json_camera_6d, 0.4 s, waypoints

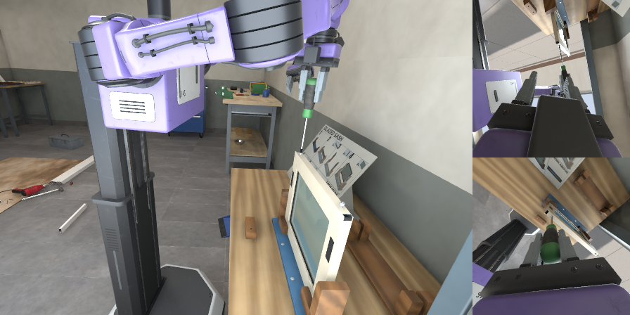R 193 -159 601, -6 93 38, 78 28 -56, 30. L 223 -258 839, -26 77 -58, 85 -10 -52, 55. Base. Camera 496, 5 -93 -37
{"right": {"position": [0.193, -0.159, 0.601], "rotation": [0.618, -0.261, 0.742, 0.784, 0.275, -0.556], "gripper": 0.030}, "left": {"position": [0.223, -0.258, 0.839], "rotation": [0.457, 0.626, 0.632, 0.851, -0.102, -0.515], "gripper": 0.055}, "base": [0.000, 0.000, 0.000]}

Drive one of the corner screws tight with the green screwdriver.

{"right": {"position": [0.193, -0.156, 0.602], "rotation": [0.977, 0.123, -0.176, -0.209, 0.359, -0.910], "gripper": 0.000}, "left": {"position": [0.224, -0.257, 0.840], "rotation": [0.456, 0.626, 0.632, 0.852, -0.101, -0.514], "gripper": 0.055}, "base": [0.000, 0.000, 0.000]}
